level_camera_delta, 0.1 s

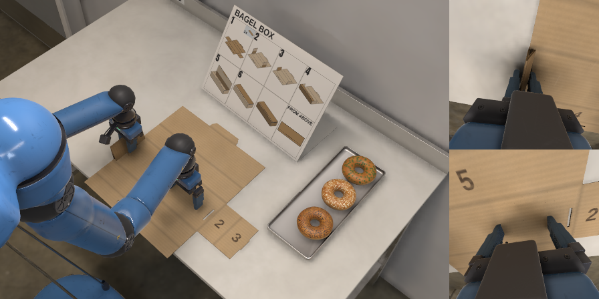R -108 1341 819, 0 100 0, 74 0 -68, 94. L -288 1336 991, -5 100 5, 73 7 -68, 21. Base. Camera 1356, 0 81 59, 100 0 0

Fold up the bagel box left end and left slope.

R500505499500500500501 L499500501497500496521
